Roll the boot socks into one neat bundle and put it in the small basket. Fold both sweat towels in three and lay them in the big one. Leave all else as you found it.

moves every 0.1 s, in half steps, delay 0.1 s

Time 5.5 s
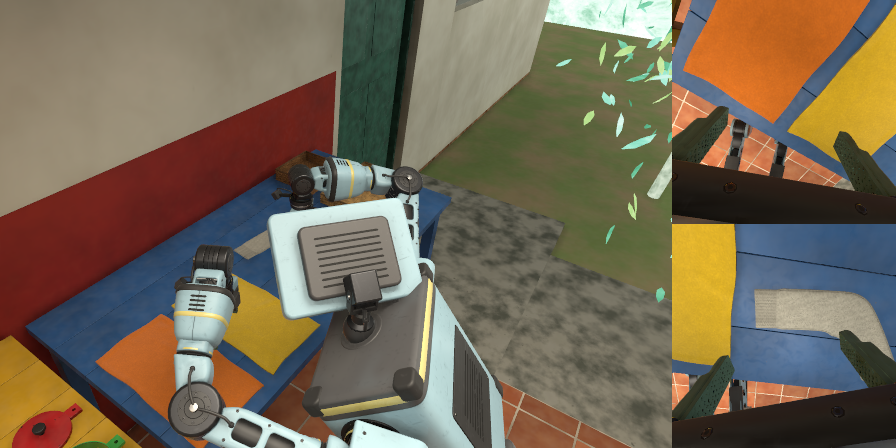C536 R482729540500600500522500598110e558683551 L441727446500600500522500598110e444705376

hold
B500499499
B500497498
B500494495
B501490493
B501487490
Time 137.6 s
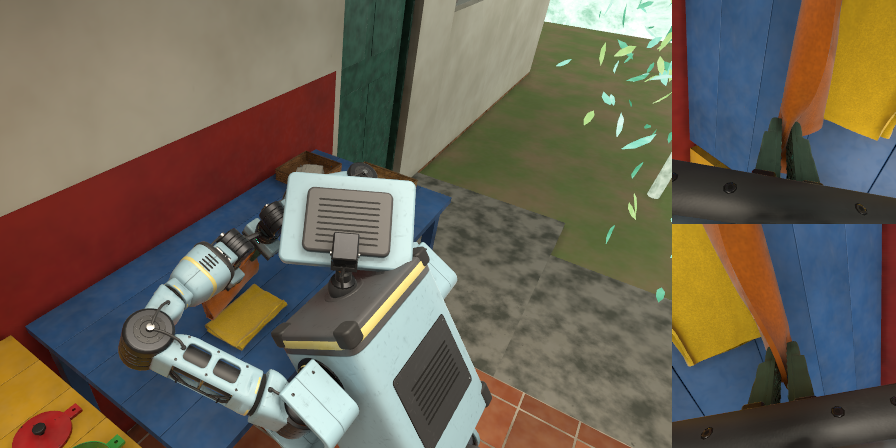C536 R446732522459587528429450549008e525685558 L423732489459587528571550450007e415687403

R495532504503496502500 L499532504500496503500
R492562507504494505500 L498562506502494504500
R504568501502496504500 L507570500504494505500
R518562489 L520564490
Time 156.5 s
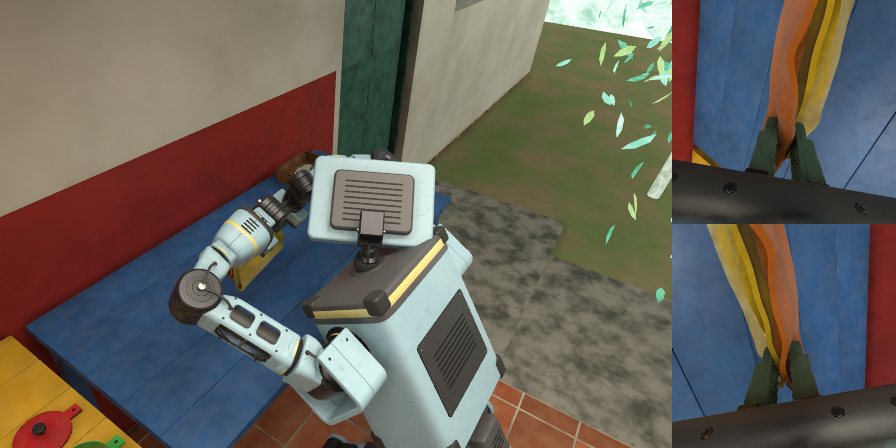C536 R463721546457587525425450543013e545684585 L444721512457587525575550457014e436681431

B500469500
B500468500
B500467500
B499466500
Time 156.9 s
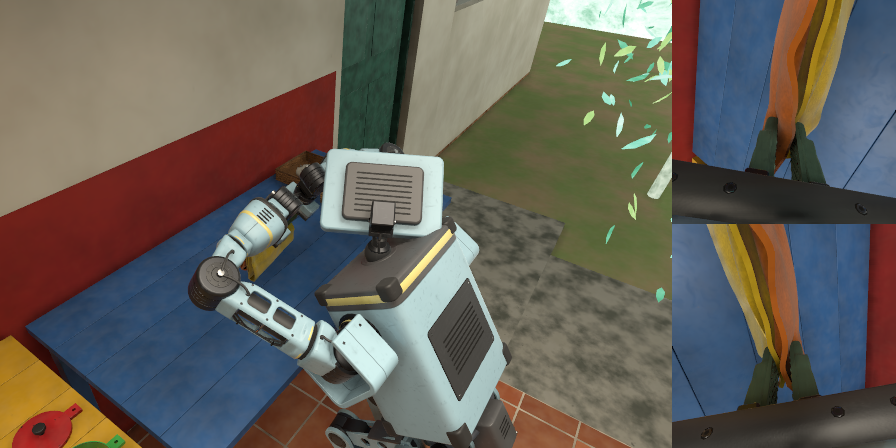C536 R471721557457587525425450542013e553684596 L452721524457587525575550457014e444681442

B499465499
B500464499
B500463500
B500462500
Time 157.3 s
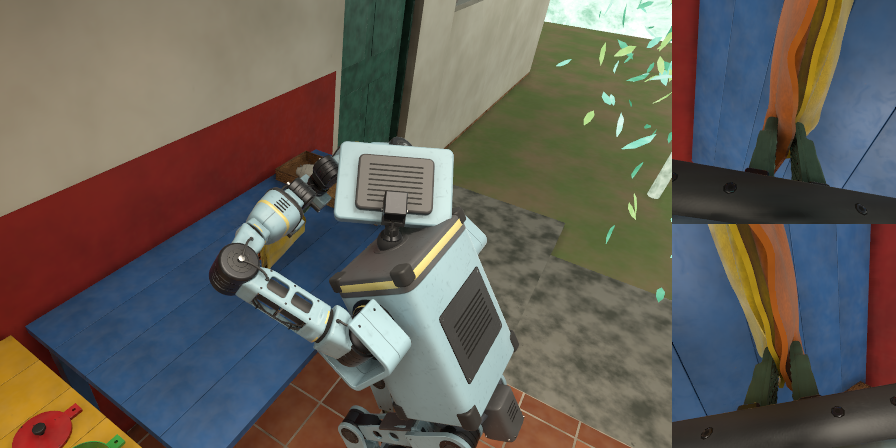C536 R480721570457587525425450543013e562684608 L461721536457587525575550457014e453681455

B500461500
B500461500
B500461500
B500460499
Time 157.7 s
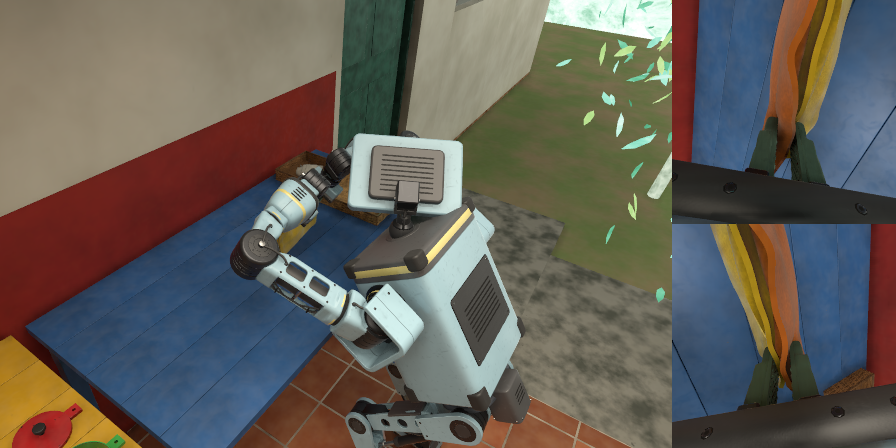C536 R490721584457587525425450543013e572684622 L470721550457587525575550457014e463681469

B500460499
B500459500
B500459500
B500458500
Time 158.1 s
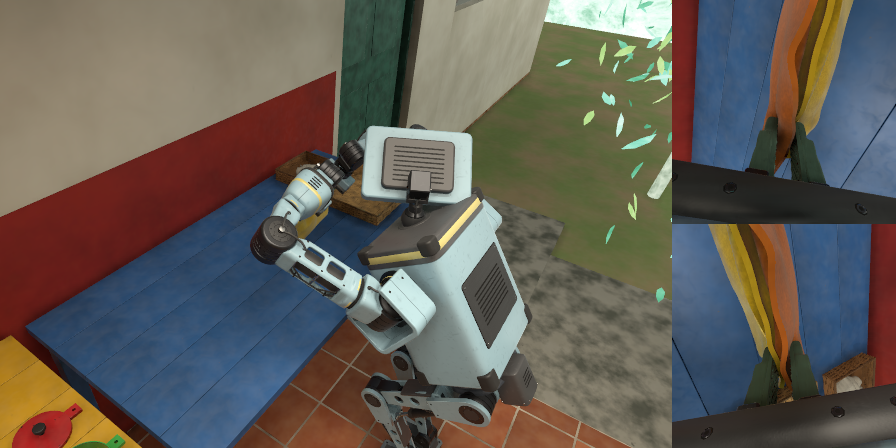C536 R500721598457587525425450543013e582684637 L481721564457587525575550457014e473681483

B500458500
B500459500
B500459499
B500459499
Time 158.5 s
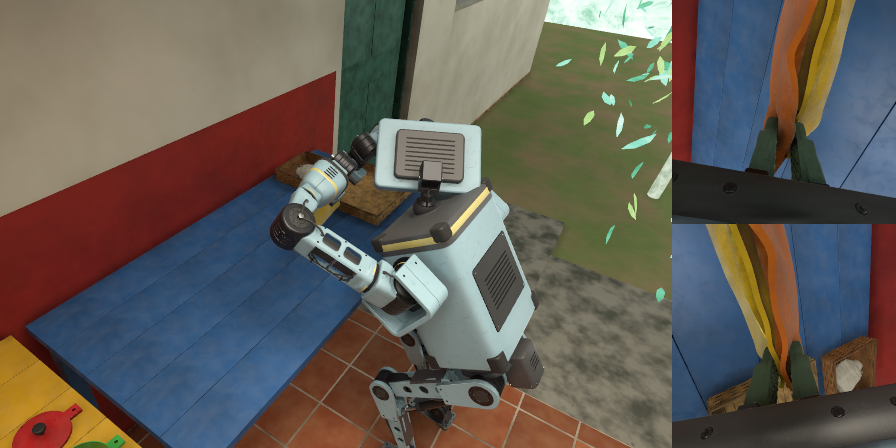C536 R510721613457587525425450543013e592684651 L491721579457587525575550457014e483681498

B500459500
B500459500
B500459500
B500460500
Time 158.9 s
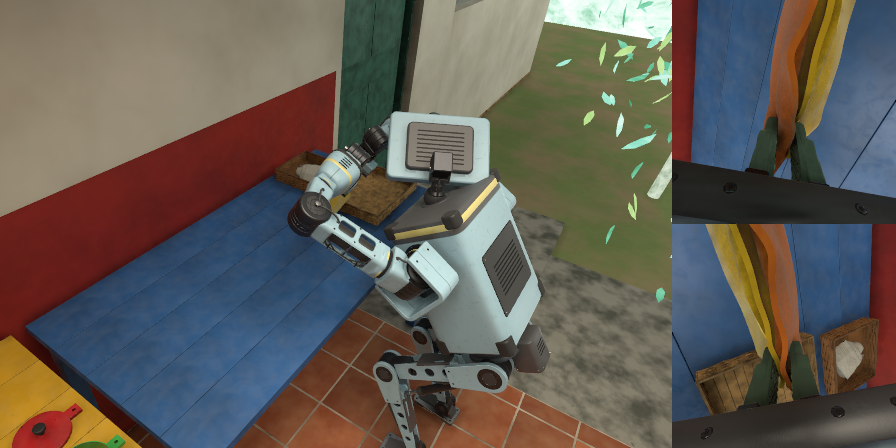C536 R521721627457587525425450543013e603684666 L501721594457587525575550457014e494681512

B499460500
B499461499
B500461499
B500462500
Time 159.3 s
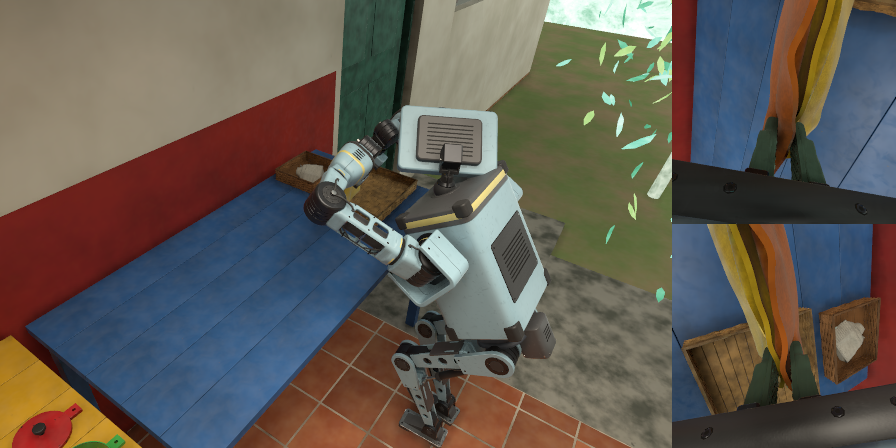C536 R531721641457587525425450543013e613684680 L512721608457587525575550457014e504681526

B500463500
B500464500
B500464500
B500465500
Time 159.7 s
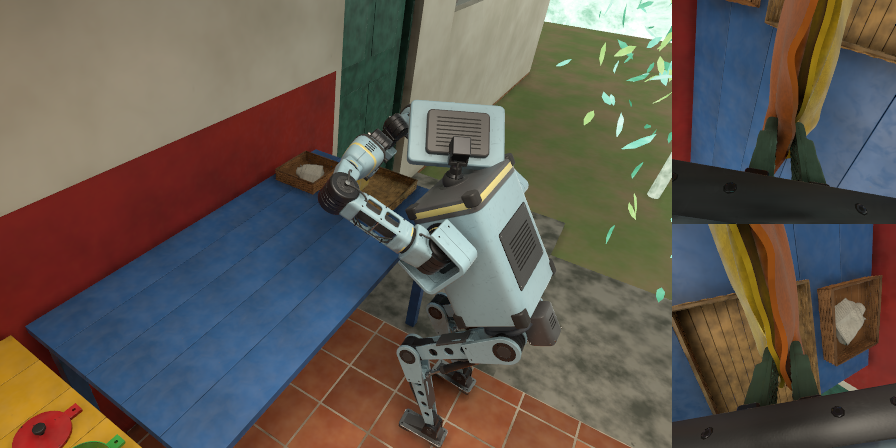C536 R540721654457587525425450543013e622684693 L521721621457587525575550457014e513681539

B500466500
B500468500
B500469500
B500470499
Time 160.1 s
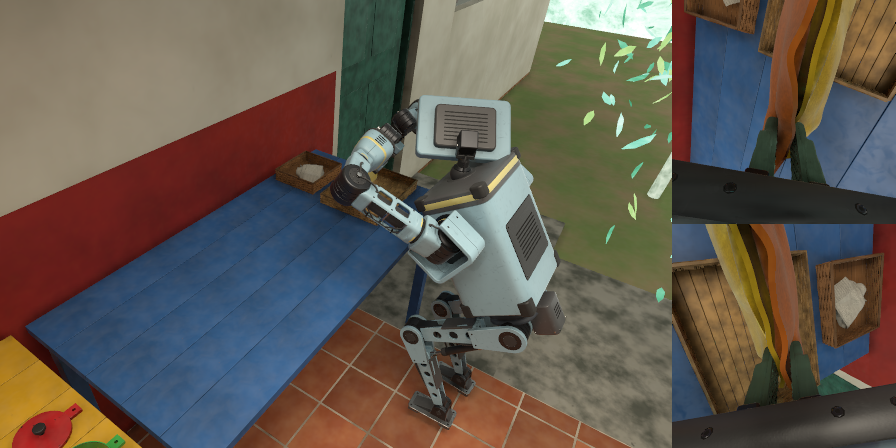C536 R548721666457587525425450543013e630684704 L529721633457587525575550457014e521681551

B500471499
B500472500
B500473500
B500475500
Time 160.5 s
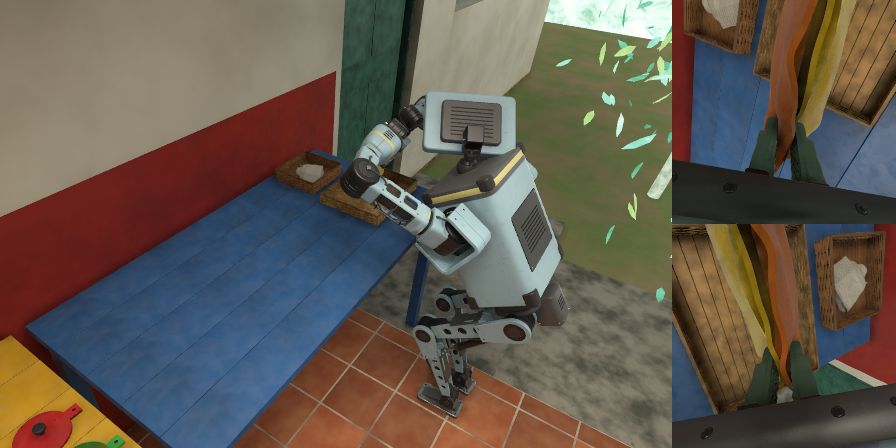C536 R556721676457587525425450543013e638684714 L536721643457587525575550457014e528681561

B500476500
B500478500
B500479500
B500481500
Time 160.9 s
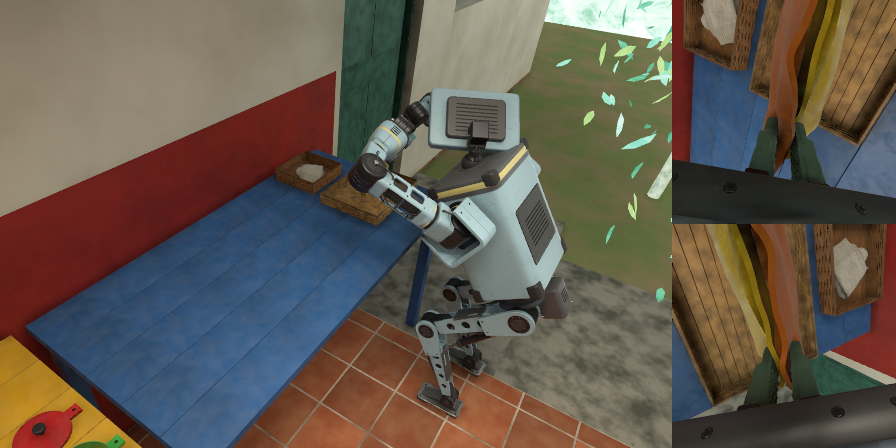C536 R562721685457587525425450543013e643684722 L542721651457587525575550457014e534681569

B500482500
B500484500
B500486500
B500487500
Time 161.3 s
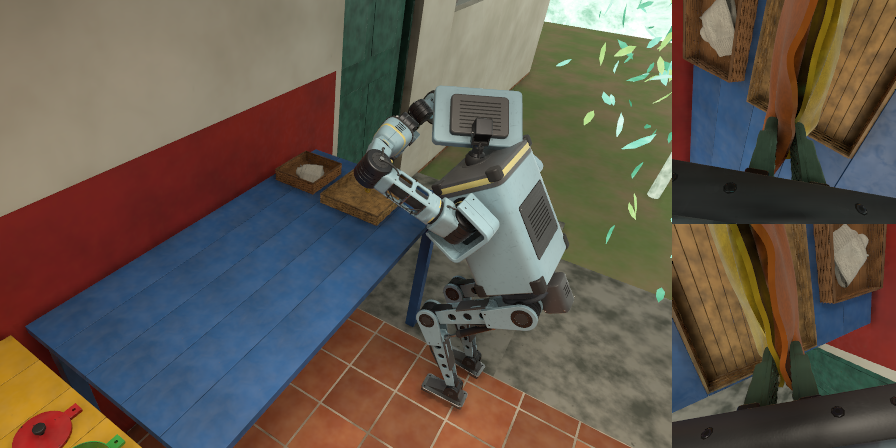C536 R566721691457587525425450543013e647684728 L547721657457587525575550457014e538681575

B500489499
B500491500
B500492500
B500494500
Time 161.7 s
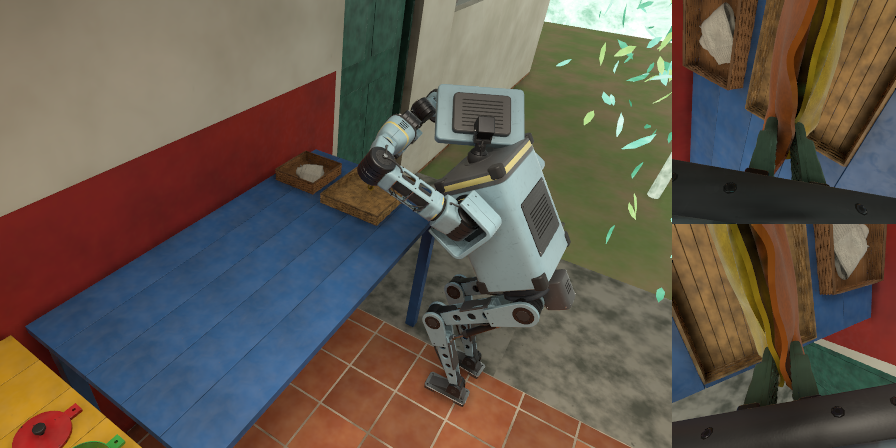C536 R569721694457587525425450543013e650684731 L549721661457587525575550457014e540681578

B500496500
B500498500
hold
hold
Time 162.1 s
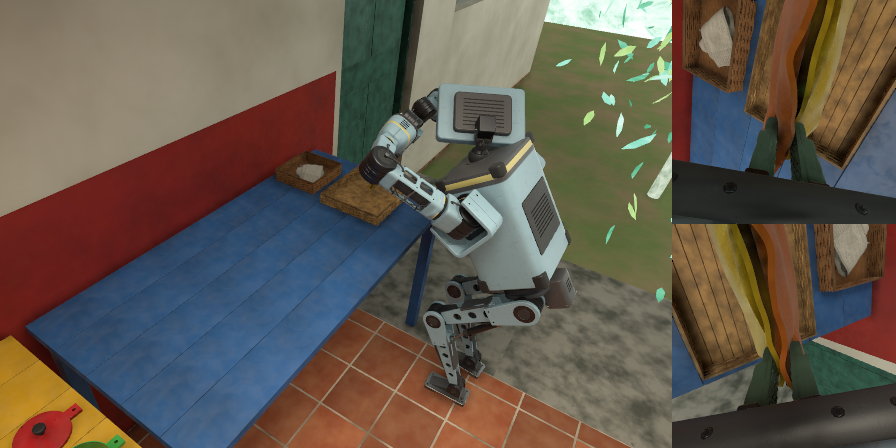C536 R569721696457587525425450543013e651684732 L550721662457587525575550457014e541681579

R500500500 L500500500500500500500
hold
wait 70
R464508508500504503500 L459508512500504503500
R430518517502508504500 L419516525502510504500
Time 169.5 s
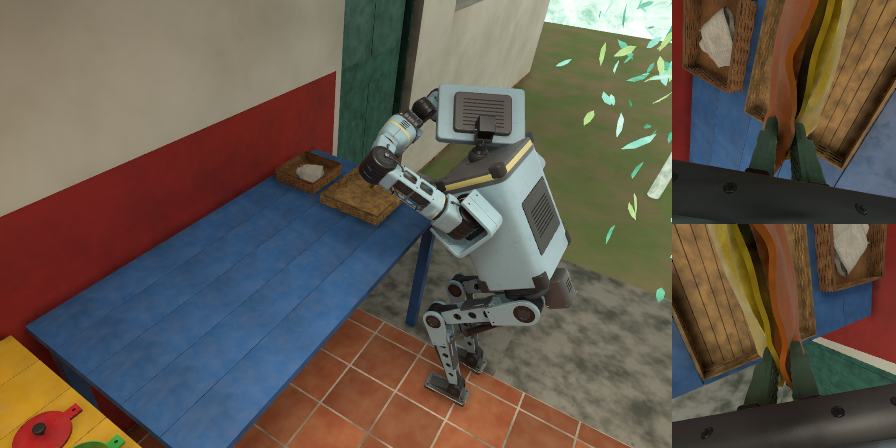C536 R567721696456586526426449544013e649685731 L547721663456586526574551456014e540682579

R412528524502510504500 L402526532502510504500
R417532528502508504500e452518477 L406530532502508504500e486530499
R427538531502506504500e460522483 L422538534502506504500e490528507
R439546532502504504500e468528489 L436548532502504504500
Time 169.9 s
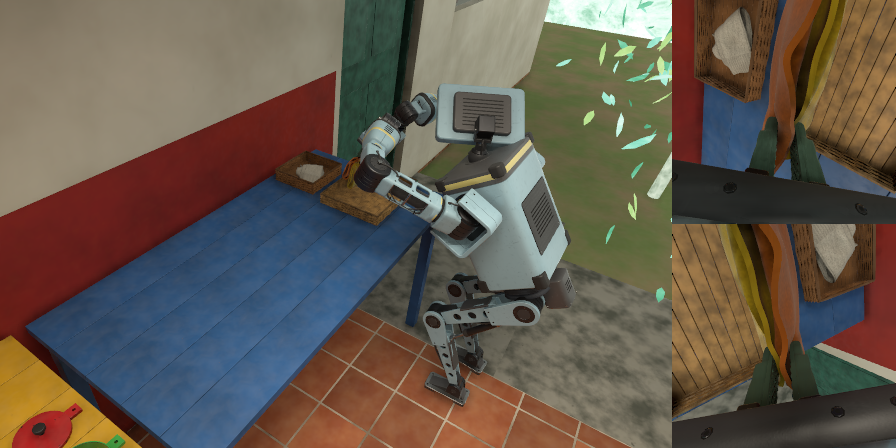C536 R550728702457585529429448547013e638689727 L528728670457585529571552453014e537689579

R456556525502502504500e478534499 L456558525
R476560515e488528503 L475562514502502504500
R504556498501502506500 L502558497
R526552485 L524552481500502503500
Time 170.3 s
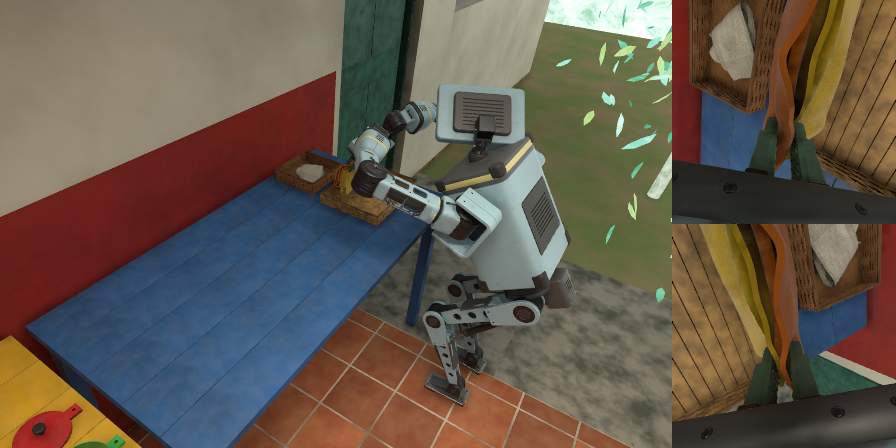C536 R544741705456584530430446547013e635695727 L523741673456584531570554453014e535696580

R540546477 L538544473
R543542472500500500500 L543542469
R544540471500500497500 L544540468496500499500
R543540469498502496500 L544540468495500496500e497504490
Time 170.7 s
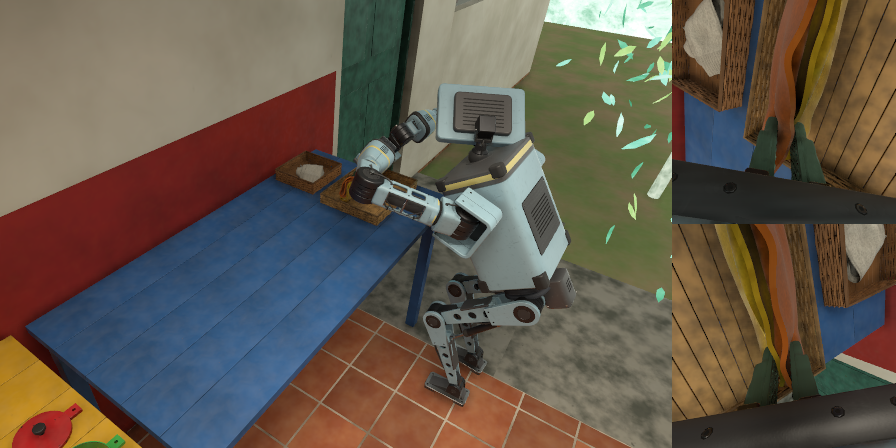C536 R553750699456584530430446547013e638699730 L531750667456584530570554453014e533700577

R542542471496502495500 L540544470496502495500
R541544475495502494500 L538544473495502494500
R536546479495502494500 L535544476495502494500
R532544481495502494500e500510503 L532542481494500495500
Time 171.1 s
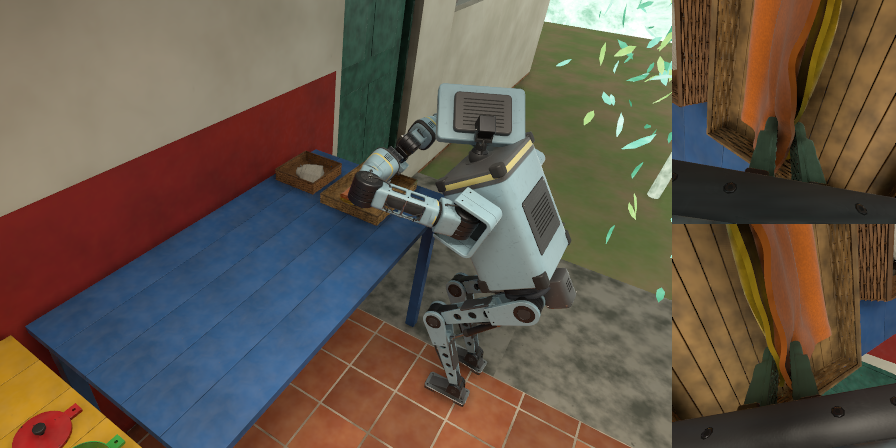C536 R561760693459587528428451549013e638702732 L540759661459587529572550452014e532702575

R528540483496500492500e499508502 L528540483493500492500
R524536485494500491500 L525536484492502491500
R521536488493502492500 L519534484493502492500
R521536488493502492533 L518536486493500492532
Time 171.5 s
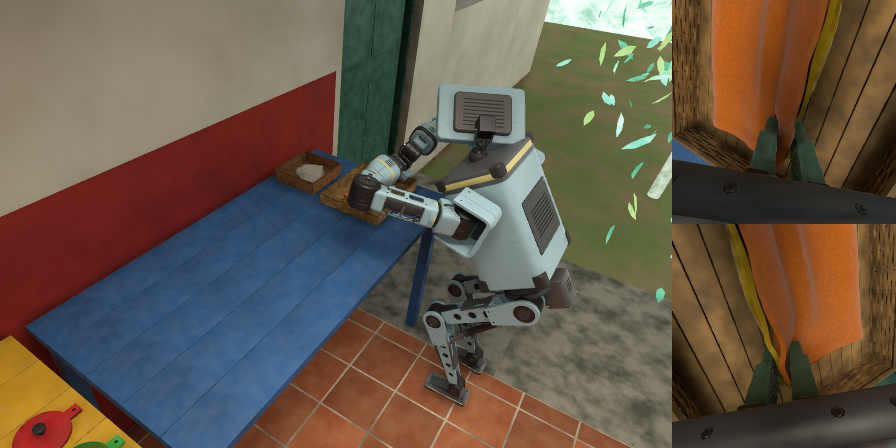C536 R567768690464590525426456550013e638705733 L545767658464590525574544450014e531706576

R512514494495500494500 L512516491495500494500
R506496499 L502500497
L497496500
hold
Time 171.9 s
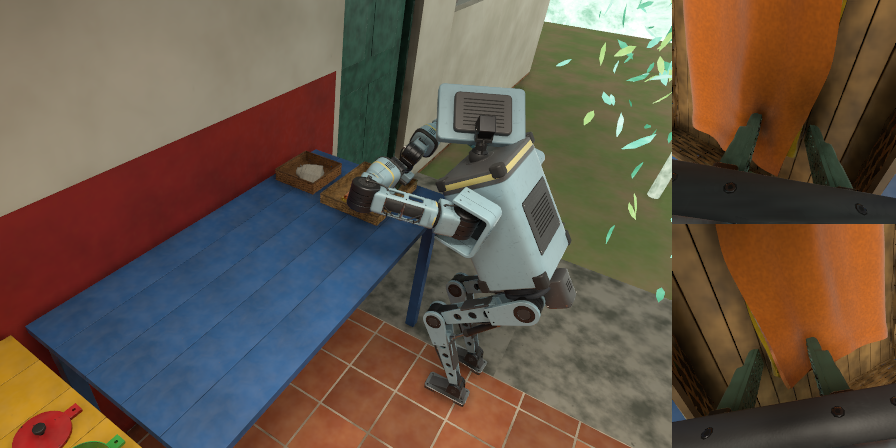C536 R569769689466591523424459551046e638706733 L546769657466591523575541449046e531707576

hold
hold
L499500502
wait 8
R500496500 L501496498
R506476495496500495500 L509476494496500495500
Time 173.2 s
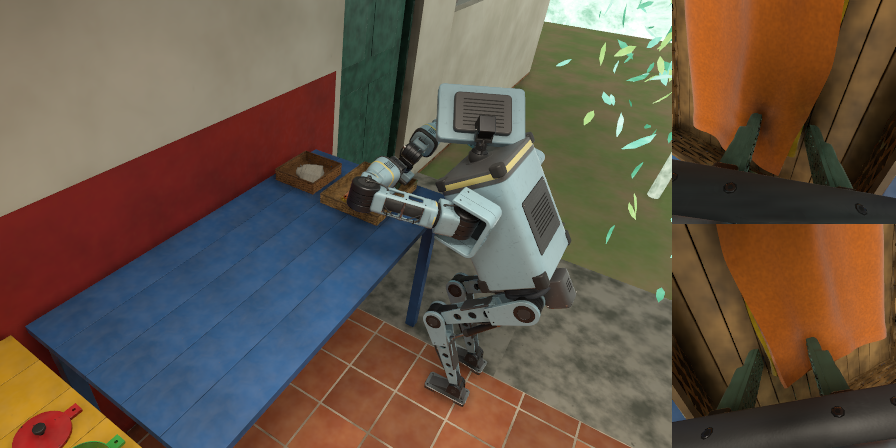C536 R568769689466591523424459551046e638706733 L546769657466591523575541449046e531707576

R514456488493500490500 L517454490493500490500
R519440484494500488500 L518440489491500488500e508462496
R522434484494500491500 L517434488494500491500e509460492
R527430488495500494500 L518430483496500492500e508464486
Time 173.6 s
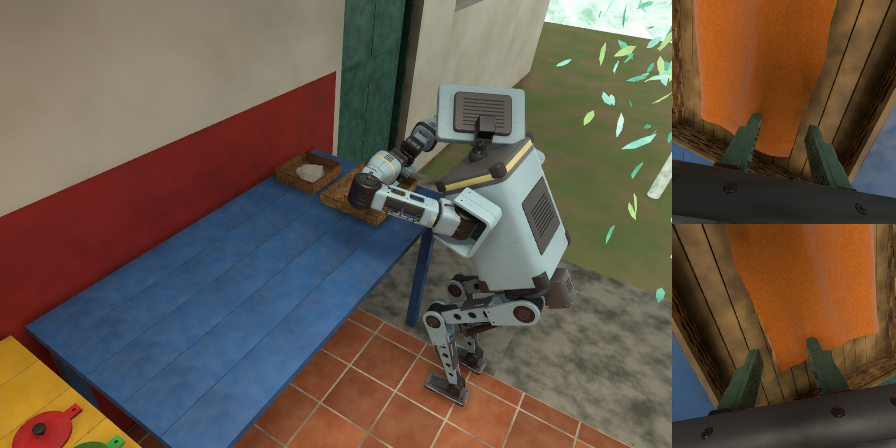C536 R571759687472594519422466553046e640700732 L550759655472594519578533447046e532700574

R533426492496500495497 L519426474496500495497e509464482
R542420497498500493500 L517422463496500495507e510462473
R554420501494500491497 L517422450493500492504e509466462
R564420505493500490500 L515420439493500490500e510468453
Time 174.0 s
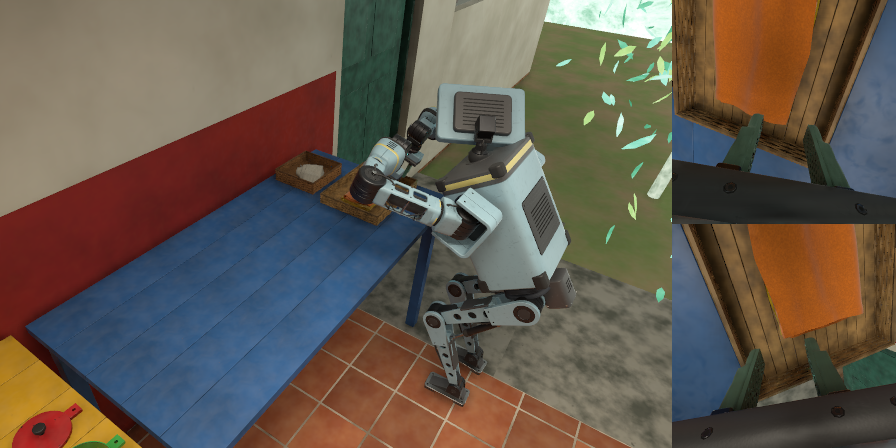C536 R580742685476596516421472554040e646692733 L553742648477596516579528446042e534692568

R565428506493500490500 L515424439491500488500
R544456505496500492500 L510452460
R516486502 L504486485
hold
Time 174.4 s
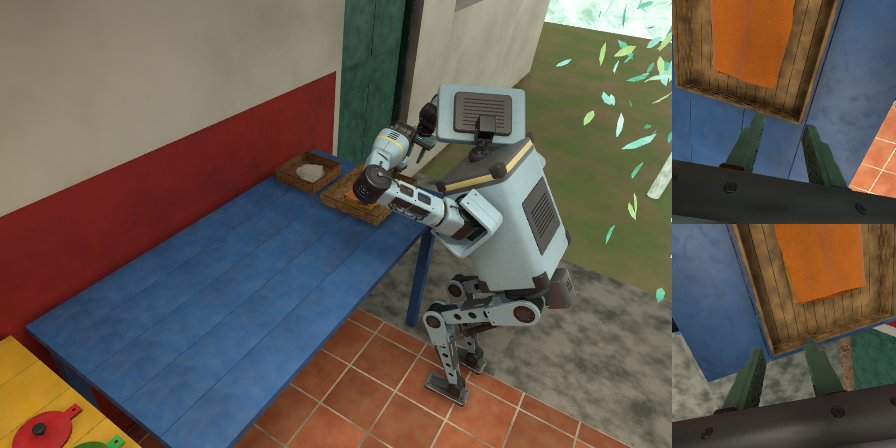C536 R591730686482598512419478554040e653688735 L556729638482598512581522445040e536688561

hold
hold
hold
hold
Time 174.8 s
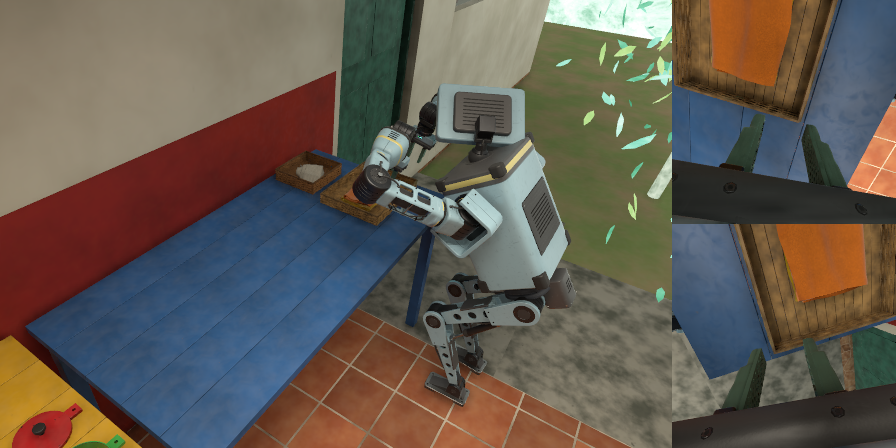C536 R590730686482598512419479555040e652688735 L556730638482598512581521445040e536688562

hold
hold
hold
hold
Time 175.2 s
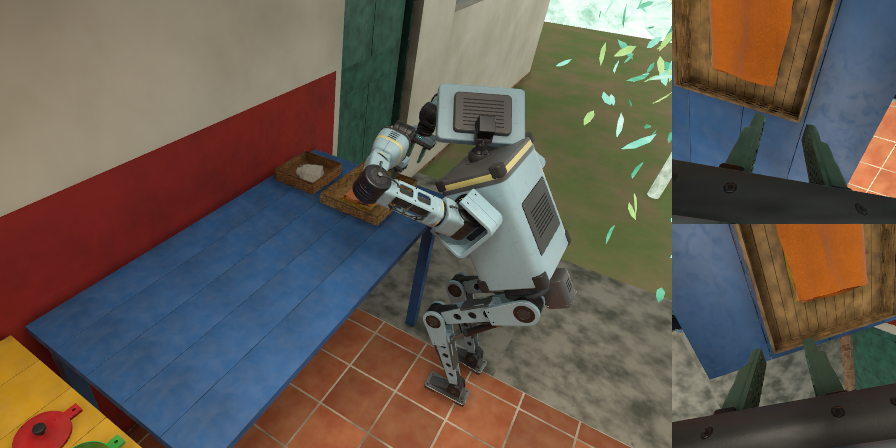C536 R590730686482598512419479555040e652688735 L556730638482598512581521445040e536688562

hold
hold
hold
hold
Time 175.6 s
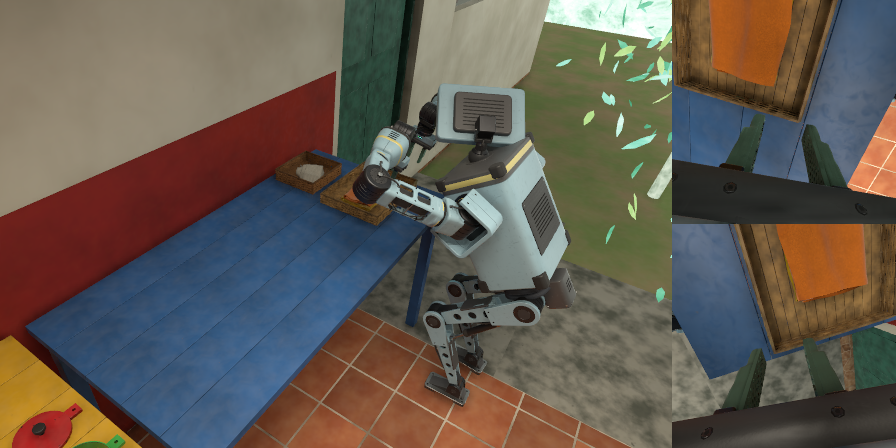C536 R590730686482598512419479555040e652688735 L556730638482598512581521445040e536688562

done
